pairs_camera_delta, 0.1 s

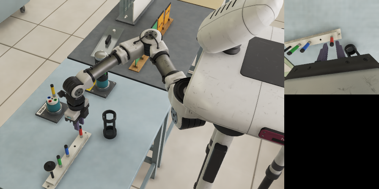R -267 128 1384, -5 70 72, 40 -64 65, 26. Base. Camera 1205, 5 -69 -72

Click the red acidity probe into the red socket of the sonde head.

position x=-1 y=+11 z=+12 rotation rx=+0.0 ry=+0.0 rz=+0.0 | base forward=+0 left=+0 turn_left=+0.0
